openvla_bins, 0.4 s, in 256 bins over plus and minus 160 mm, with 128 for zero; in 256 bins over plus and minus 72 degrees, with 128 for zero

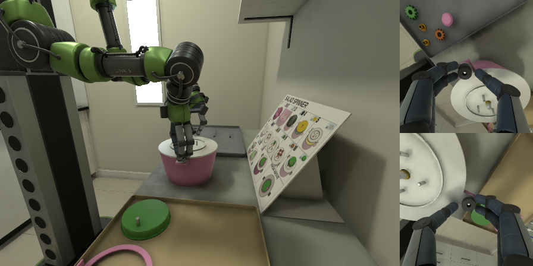R -55 54 512, 3 97 25, 43 21 -88, 30, tips 0 -24 145, 12 23 146, -12 23 146. L -25 -12 728, -3 95 32, 73 24 -64, 30, tips 0 24 145, 12 -23 146, -12 -23 146. Base. Camera 336, -1 -96 -29

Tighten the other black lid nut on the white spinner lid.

129 128 128 128 143 133 42 128 132 127 128 126 127 128 126 128 128 128 128 128 144 133 36 128 125 128 128 131 128 128 131 128 128 128 128
